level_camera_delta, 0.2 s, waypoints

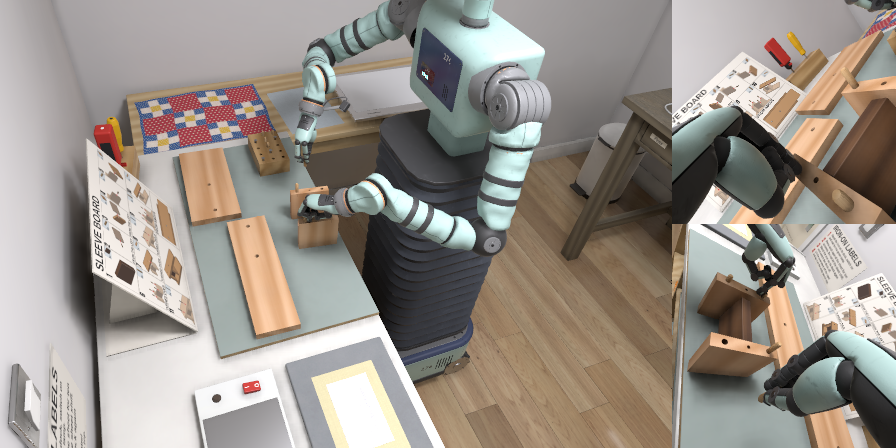R -39 853 1105, 0 100 0, -42 0 -91, 0, tips 14 34 105, 20 43 106, 6 46 106. L -23 896 918, -31 94 14, 94 33 -12, 0, tips 17 -37 68, 16 -36 103, 5 -37 63. Base. Camera 1867, 3 70 71, 100 -5 0

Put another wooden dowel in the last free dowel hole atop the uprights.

R528504468500500500500t499507497i500499500m499494497 L501507499500500499500t500500500i501506497m500500500 B500500500
